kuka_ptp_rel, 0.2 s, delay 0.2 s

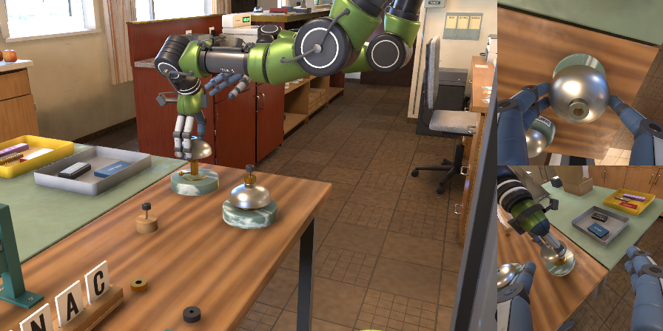R joints 14 8 91 69 -104 30, 591 -146 213, 61 58 -54, 65 -76 -7, 126, tips 0 -75 146, 12 74 147, -12 74 147. L joints -14 29 61 40 -82 98, 617 16 106, 0 0 -100, -4 -100 0, 80, tips 0 48 145, 12 -49 146, -12 -49 146. Torso joints 742. Camera 216 1053 465, 23 -91 -35, -97 -24 0

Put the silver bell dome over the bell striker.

L: GRIP(65.0)
